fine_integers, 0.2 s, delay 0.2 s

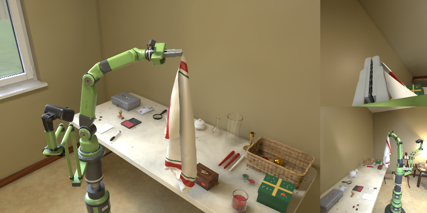R 513 -139 829, 96 -25 12, -19 -90 -39, 2. Camera 363 -1301 1153, 3 89 -45, 100 -4 0
51306,-13850,82878,-19049,6582,-22640,174

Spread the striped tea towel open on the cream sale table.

51282,-13844,82904,-19050,6573,-22651,314
